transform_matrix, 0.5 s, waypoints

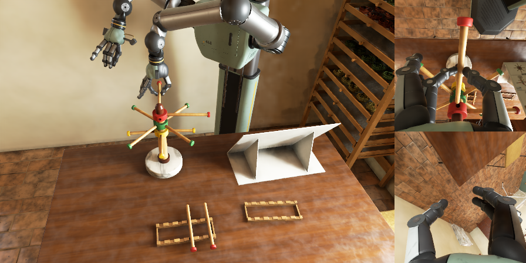R 537 -296 403, 50 0 -87, 82 31 47, 48, tips 0 -34 145, 23 32 146, 0 31 147, -23 102 129. L 474 -81 306, 0 0 -100, -66 75 0, 6, tips 0 13 144, 23 -78 145, 0 -11 146, -23 -84 143. Base. Camera 1220 646 1036, -60 -42 -68, -59 81 2
right matrix: -0.275 0.824 0.495 0.537 0.949 0.315 0.002 -0.296 -0.154 0.471 -0.869 0.403; gripper: 0.048; thumb: 0.000 -0.034 0.145; index: 0.023 0.032 0.146; middle: 0.000 0.031 0.147; ring: -0.023 0.102 0.129
left matrix: -0.747 -0.664 0.001 0.474 -0.664 0.747 0.001 -0.081 -0.001 0.001 -1.000 0.306; gripper: 0.006; thumb: 0.000 0.013 0.144; index: 0.023 -0.078 0.145; middle: 0.000 -0.011 0.146; ring: -0.023 -0.084 0.143
base: 0.000 0.000 0.000

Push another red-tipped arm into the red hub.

right matrix: -0.275 0.824 0.495 0.537 0.949 0.316 0.001 -0.295 -0.156 0.470 -0.869 0.403; index: 0.023 0.032 0.147; middle: 0.000 0.032 0.147
left matrix: -0.747 -0.664 0.001 0.477 -0.664 0.747 0.002 -0.071 -0.002 0.001 -1.000 0.307; gripper: 0.000; thumb: 0.000 0.002 0.140; middle: 0.000 0.004 0.139; ring: -0.023 -0.088 0.140
